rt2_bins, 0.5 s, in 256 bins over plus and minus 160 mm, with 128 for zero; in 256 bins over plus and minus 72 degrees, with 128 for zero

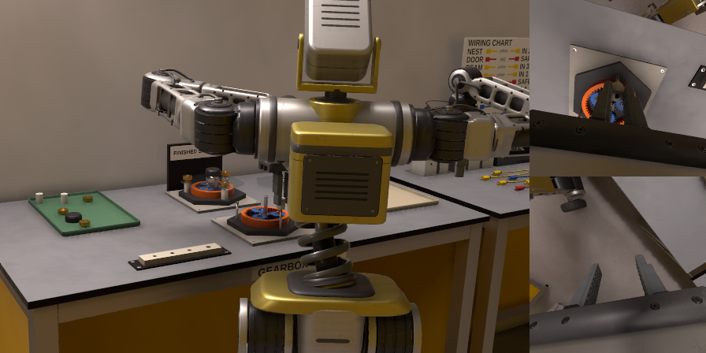R 319 -330 1021, 0 0 -100, 100 0 0, 50. L 281 77 944, 1 0 -100, -52 86 0, 17. Base. Camera -1325 172 1409, 97 -3 -25, -2 -100 4

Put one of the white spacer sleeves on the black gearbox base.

0 128 128 128 128 128 128 139 128 128 124 128 128 128 255 128 128 128
